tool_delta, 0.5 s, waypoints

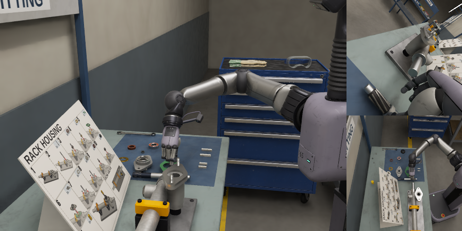R -4 511 1061, 0 100 -1, -20 0 -98, 26, tips 12 13 105, 12 66 105, 6 37 62, -8 34 55. Base. Camera 572, 0 31 95, 100 1 0

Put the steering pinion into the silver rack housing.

R446500500501500501507t501495500i500505500m500500500r500500500 B500500500
